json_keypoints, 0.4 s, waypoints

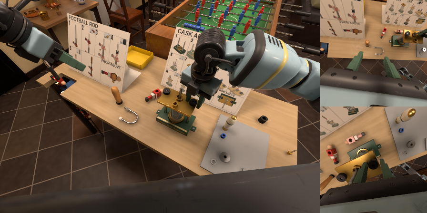R 476 -160 176, 0 0 -100, -75 -66 1, 36. L 543 207 324, 35 -36 -87, -71 -71 0, 60. Base. Camera 175 -7 579, 58 -6 -81, -10 -100 0
{"right": {"points": [476.2, -159.1, 295.8, 496.8, -141.0, 175.6, 454.7, -178.1, 175.9]}, "left": {"points": [501.1, 250.0, 428.3, 515.1, 179.3, 324.4, 571.4, 235.4, 324.3]}, "base": [0.0, 0.0, 0.000]}

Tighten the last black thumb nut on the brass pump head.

{"right": {"points": [476.7, -159.7, 295.6, 476.8, -131.6, 175.6, 476.1, -187.8, 175.6]}, "base": [0.1, 0.2, 0.000]}
